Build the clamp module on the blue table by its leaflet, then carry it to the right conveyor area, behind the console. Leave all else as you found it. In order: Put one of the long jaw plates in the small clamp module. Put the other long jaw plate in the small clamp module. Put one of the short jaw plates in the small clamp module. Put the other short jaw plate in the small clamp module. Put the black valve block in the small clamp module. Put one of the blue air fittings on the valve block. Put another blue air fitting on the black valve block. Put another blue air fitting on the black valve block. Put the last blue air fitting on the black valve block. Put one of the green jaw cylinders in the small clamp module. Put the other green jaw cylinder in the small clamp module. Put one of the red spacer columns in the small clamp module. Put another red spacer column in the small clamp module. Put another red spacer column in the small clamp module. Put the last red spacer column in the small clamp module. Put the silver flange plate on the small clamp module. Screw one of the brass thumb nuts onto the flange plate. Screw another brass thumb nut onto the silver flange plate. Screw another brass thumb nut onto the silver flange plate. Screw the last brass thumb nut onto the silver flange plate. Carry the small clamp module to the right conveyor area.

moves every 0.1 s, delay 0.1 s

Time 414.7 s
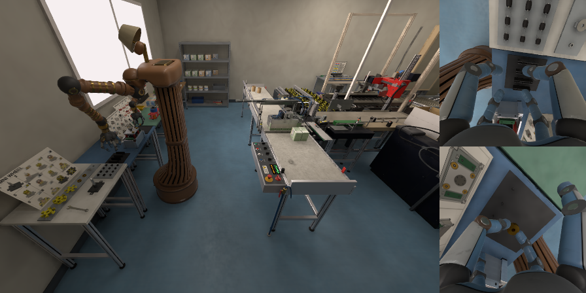C536 R232749740500599511599501489021t500480678i618500675m500521678r380500675e258623816 L244730567500600500439500421066t500542679i543500679m500457679r457500679e265572513

R501440494
R501445484500498499500i498500501r502500501
R500452470500497499500
R499463456500496500500
R499476447501495500500
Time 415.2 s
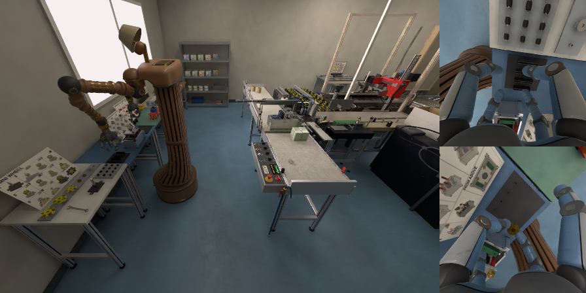C536 R231721727500599510600501493021t500480678i616500677m500521678r382500676e250606811 L245729567500600500439500421066t500542679i543500679m500457679r457500679e265572513

R499488441500495499500 L501500500
R499496439500495499500
R500500440500495500500
R500502440499494500500
R500502440499494500500e466515442
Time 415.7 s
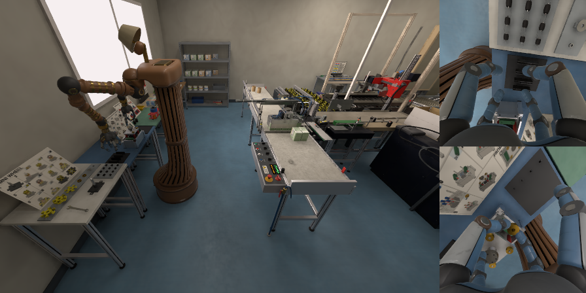C536 R230719693499599511600500504021t500480678i616500677m500521678r382500676e226615784 L244730567500600500439500421066t500542679i543500679m500457679r457500679e265572513

R500503441500495500500e469511440
R500503441499495500500
R499503442499494501500
R500505447499495501500
R500506455499496500500e490509455
